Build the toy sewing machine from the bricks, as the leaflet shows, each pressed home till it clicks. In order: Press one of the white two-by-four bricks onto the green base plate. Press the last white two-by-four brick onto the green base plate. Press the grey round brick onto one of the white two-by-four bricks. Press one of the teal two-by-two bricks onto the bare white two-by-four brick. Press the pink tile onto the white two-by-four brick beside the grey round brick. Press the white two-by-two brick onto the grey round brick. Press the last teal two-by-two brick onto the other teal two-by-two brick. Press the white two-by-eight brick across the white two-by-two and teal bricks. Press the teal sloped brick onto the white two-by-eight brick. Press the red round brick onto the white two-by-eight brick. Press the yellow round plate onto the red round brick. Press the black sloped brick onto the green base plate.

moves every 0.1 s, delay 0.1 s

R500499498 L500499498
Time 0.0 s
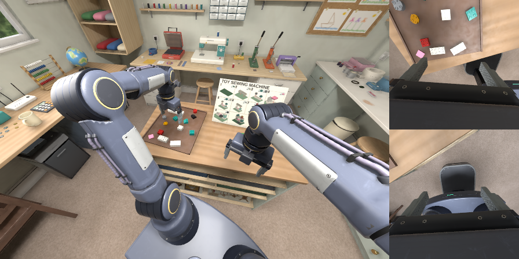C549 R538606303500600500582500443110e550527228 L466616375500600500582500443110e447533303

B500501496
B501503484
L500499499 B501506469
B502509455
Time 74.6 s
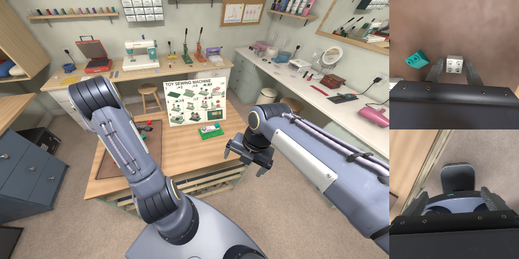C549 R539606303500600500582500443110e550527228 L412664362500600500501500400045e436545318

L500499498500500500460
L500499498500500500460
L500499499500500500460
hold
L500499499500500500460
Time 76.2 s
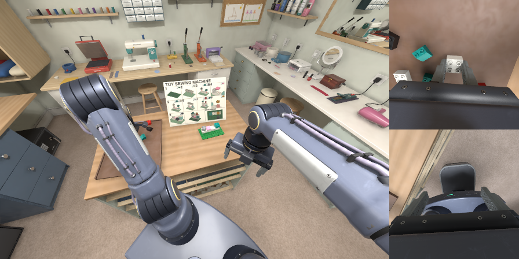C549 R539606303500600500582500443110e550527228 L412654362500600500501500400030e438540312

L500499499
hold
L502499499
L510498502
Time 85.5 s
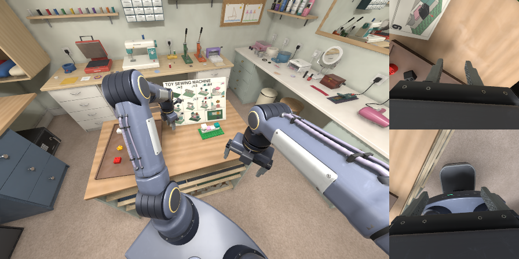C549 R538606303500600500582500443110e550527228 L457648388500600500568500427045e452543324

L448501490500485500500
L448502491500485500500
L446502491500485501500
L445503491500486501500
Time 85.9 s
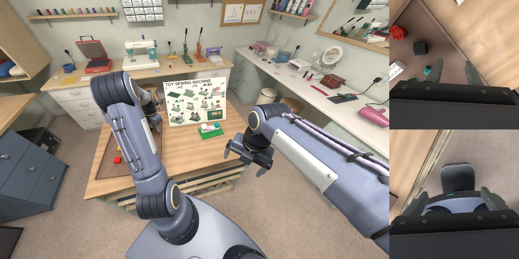C549 R538606303500600500582500443110e550527228 L433649384500600500583499444045e446543322

L445502491500487500500
L445502491500487500500
L448502491500488500500
L453503492500490500500
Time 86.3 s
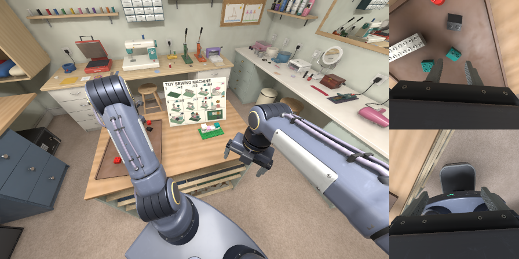C549 R539606303500600500582500443110e550527228 L409650381500600499593500463045e440547324

L465507494501494501500
L475509495501496501500
L487508497
L494506498
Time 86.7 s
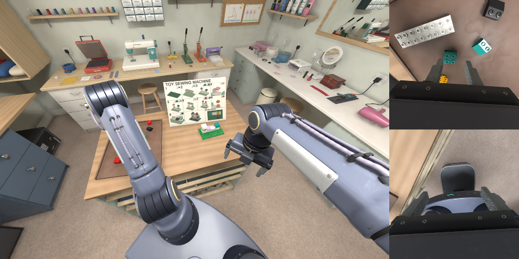C549 R539606303500600500582500443110e551527228 L393653378500600500596500473045e434552327

L499503499500500500500
hold
hold
L500506499
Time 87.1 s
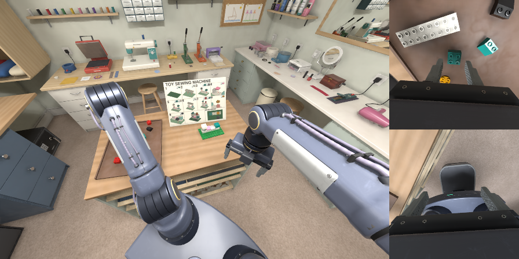C549 R539606303500600500582500443110e550527228 L392655378500600500596500473045e433553328

L501513500
L501516500
L501515499
L500512498
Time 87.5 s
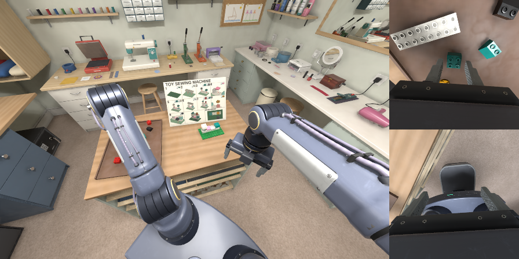C549 R539606303500600500582500443110e550527228 L392660379500600500596500473045e433555330

L500508498
hold
L501500500
L501499499500500500460
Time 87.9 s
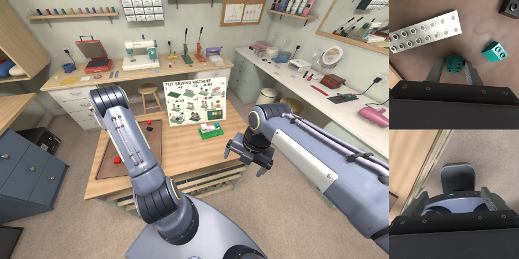C549 R539606303500600500582500443110e550527228 L392664378500600500596500473045e432557331

L501499499500500500460
L500499499500500500460
hold
L500499499500500500462
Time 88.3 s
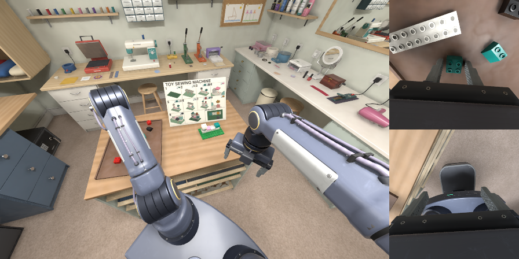C549 R539606303500600500582500443110e550527228 L392664379500600499596500473038e432557331

hold
hold
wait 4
L501490498
L501481498
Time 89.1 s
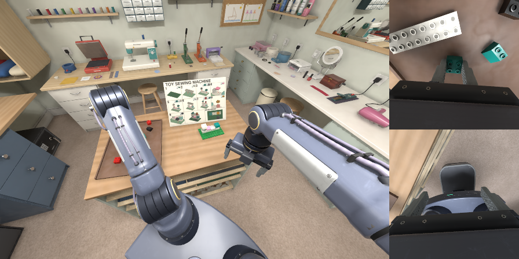C549 R539606303500600500582500443110e550527228 L392664379500600499596500473030e432558331

L500471499
L500469499
L500478499
hold
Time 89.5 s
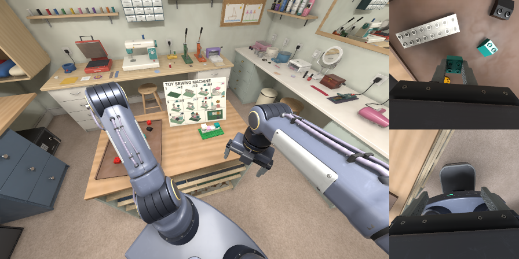C549 R539606303500600500582500443110e550527228 L392654379500600500596500473030e434553328

hold
hold
L510496500501501500500
L521493502501503500500
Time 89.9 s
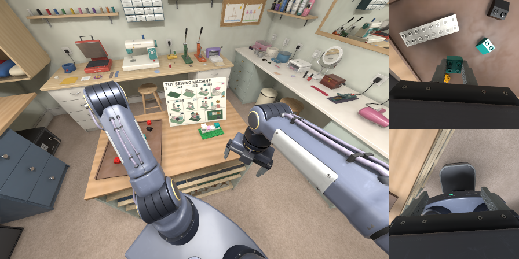C549 R539606303500600500582500443110e550527228 L392652379500600499596500473030e434552327

L535489505500506500500
L545486507499508500500
L550484508500508500500
L553482508500509500500
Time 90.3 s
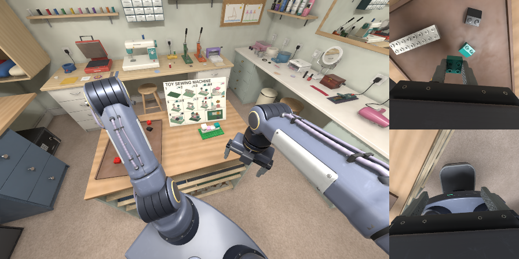C549 R539606303500600500582500443110e550527228 L406648381500600500594500466030e439547324

L551482508500510500500
L552482508500511500500
L552484507500511500500
L553485506500511499500
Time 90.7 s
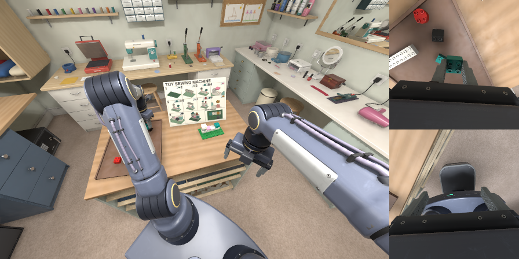C549 R539606303500600500582500443110e550527228 L428641385499600500588500452030e445542320

L552488507500511499500
L550490509500511500500
L551493509500512500500
L553495509500512500500
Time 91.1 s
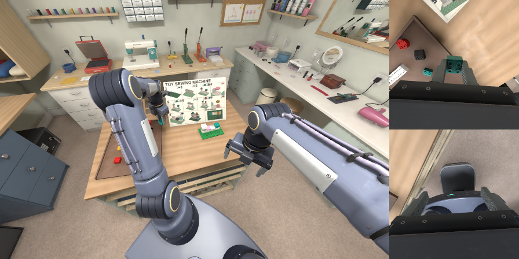C549 R538606303500600500582500443110e550527228 L450636389500600500579500438030e450540320

L553497508500512500500
L552499507500511499500
L552502507500511499500
L553505508500512500500
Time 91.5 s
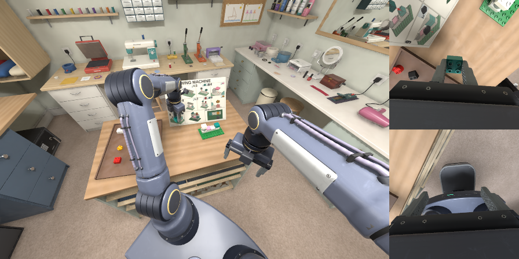C549 R538606303500600500582500443110e550527228 L473635393500600499567500425030e457542324

L554507509501512500500
L555508508501511500500
L553509507500510500500
L554510506500510499500
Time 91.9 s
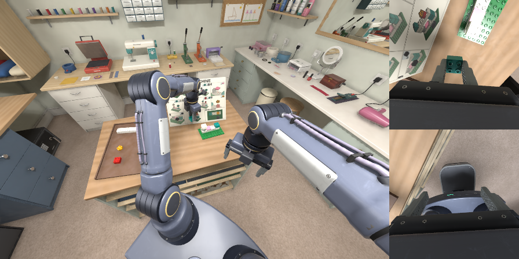C549 R538606303500600500582500443110e550527228 L496638397499600500553500415030e466547332

L554511506501510499500
L550512506501509500500
L546512506500508500500
L540512506500507500500
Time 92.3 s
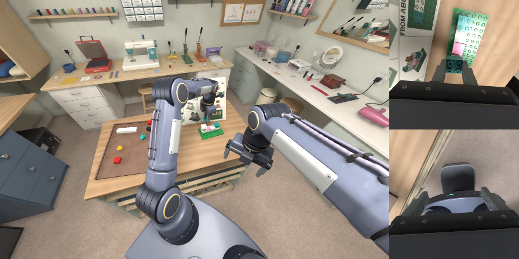C549 R538606303500600500582500443110e550527228 L518643400500600500540500408030e479555339

L530512505501505499500
L521510503501504499500
L514508501
L509508500
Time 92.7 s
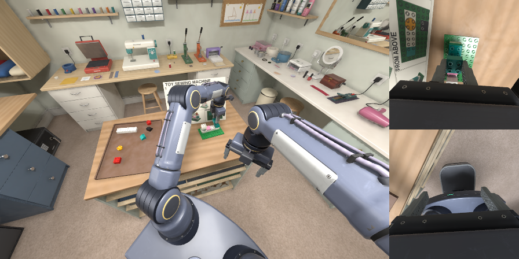C549 R538606303500600500582500443110e550527228 L532649403500600500532500405030e488563343

L504506500
L502504500
L501502499
L500502499
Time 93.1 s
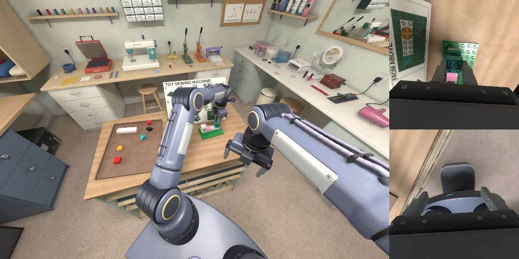C549 R538606303500600500582500443110e550527228 L535652403500600500532500405030e490566344

hold
hold
hold
L500502499
L500504499
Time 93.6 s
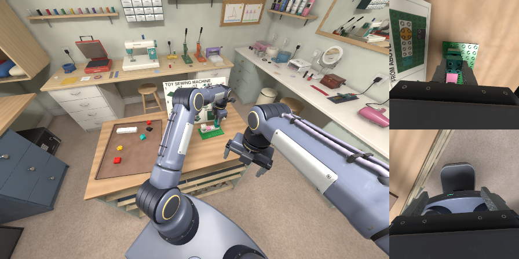C549 R538606303500600500582500443110e550527228 L535652403500600500532500405030e490566344

L500505500500501501500
L500503500500502500500
L499501499500499500500
L498499498500496500500
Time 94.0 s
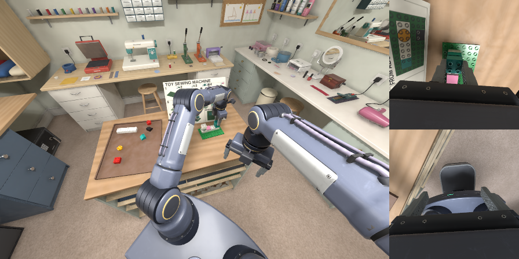C549 R538606303500600500582500443110e550527228 L535654404500600500530500405030e491567345

L499500497500499500500
L501500498500503500500
L502500499500501500500
L502500500500497500500
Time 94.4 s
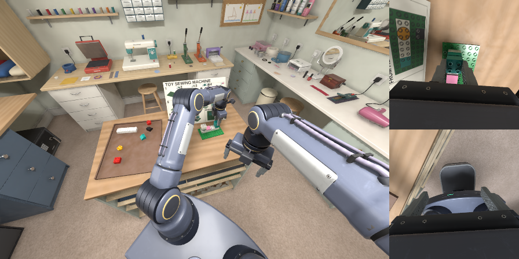C549 R538606303500600500582500443110e550527228 L535654403500600500531500405030e491567345

L501502500500498500500
L499505499500501500500
L499508498
L499510498
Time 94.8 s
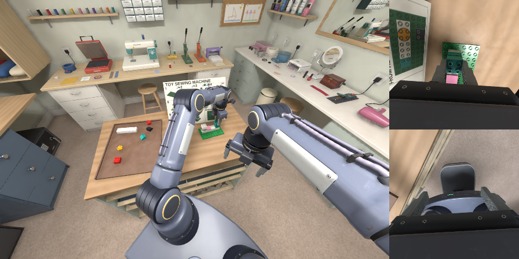C549 R538606303500600500582500443110e550527228 L535655404500600500533500405030e491568345

hold
L499508498
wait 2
L498504498
L498500498500501500515
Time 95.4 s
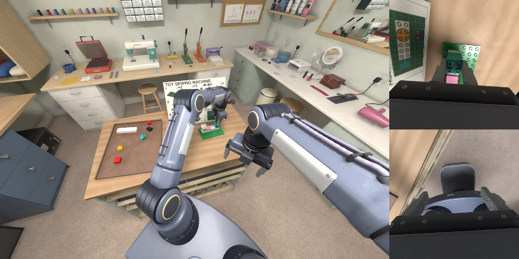C549 R538606303500600500582500443110e550527228 L535655404500600500532500405030e491568346

L498499498
hold
hold
hold
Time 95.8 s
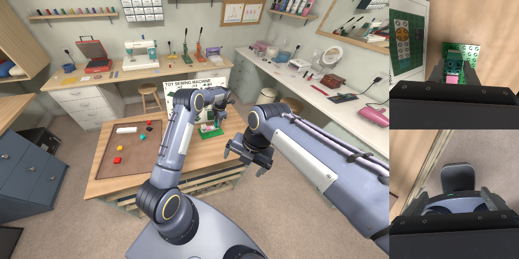C549 R538606303500600500582500443110e550527228 L535655403500600500532500405045e491567345

hold
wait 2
L500489499
L497479499
L484473497
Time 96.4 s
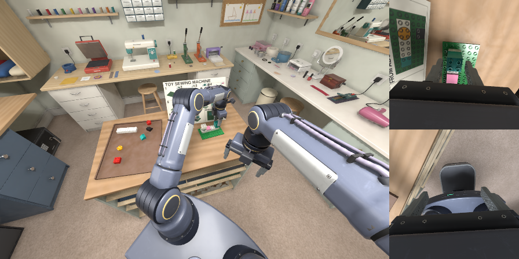C549 R538606303500600500582500443110e550527227 L534652403500600500532500405045e491567345

L467474495500501500500
L454480496
L448488496500502500500
L445494497
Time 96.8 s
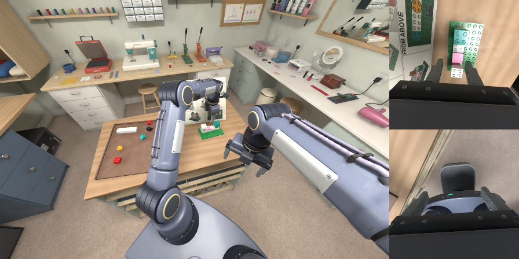C549 R538606303500600500582500443110e550527228 L520643402500600500531500405045e481558341

L445497497500502500500
L445497498500502501500
L445496498500502501500
L444497497500502500500
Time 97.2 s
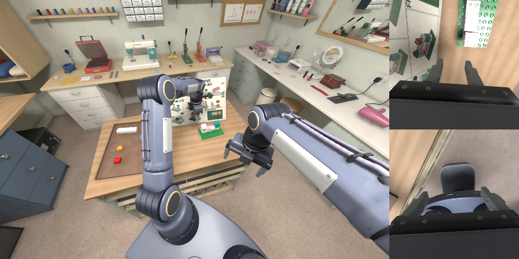C549 R538606303500600500582500443110e550527228 L496642402500600500527500404045e468551337

L445498495500503500500
L445499495
L445499497500502500500
L447500497500503500500
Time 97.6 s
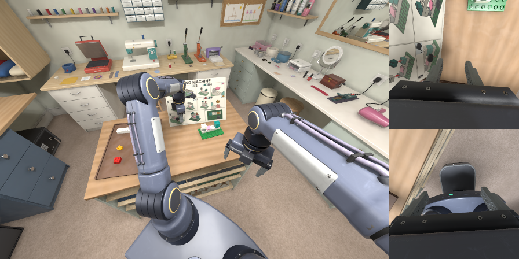C549 R538606303500600500582500443110e550527228 L471642400500600500524500403045e456548332

L448500496
L447501495500502501500
L445502495500503500500
L446503495500503500500
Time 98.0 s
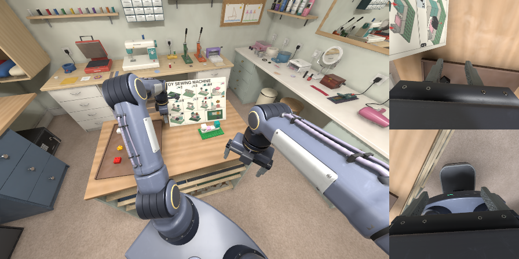C549 R538606303500600500582500443110e550527228 L448642399500600500520500402045e448548329

L443504495500502500500
L446505495500502500500
L447506496500502501500
L447506496500502501500
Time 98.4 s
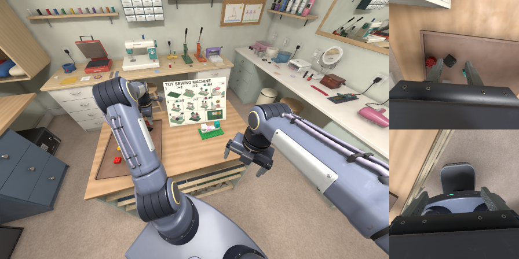C549 R539606303500600500582500443110e550527228 L424645398500600499517499401045e440551329

L446505496501502500500
L446506495501502500500
L446507495500502500500
L449509496500502500500
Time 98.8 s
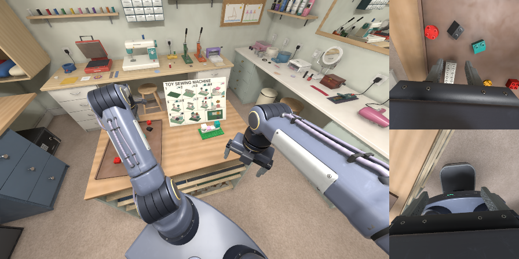C549 R539606303500600500582500443110e550527228 L401648396500600500513500401045e432557331

L455509497
L465510497500501501500
L477511497
L488510498
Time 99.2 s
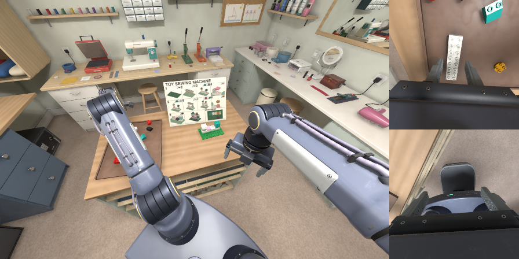C549 R539606303500600500582500443110e551527228 L384653395500600499511499401045e424566333

L494507498
hold
hold
hold
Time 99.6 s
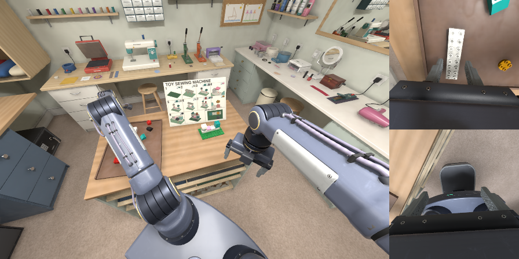C549 R539606303500600500582500443110e551527228 L381655395500600499511499401045e422570334

hold
L501506500501501500500
L502513501501502500500
L502516500500502500500
L501515499
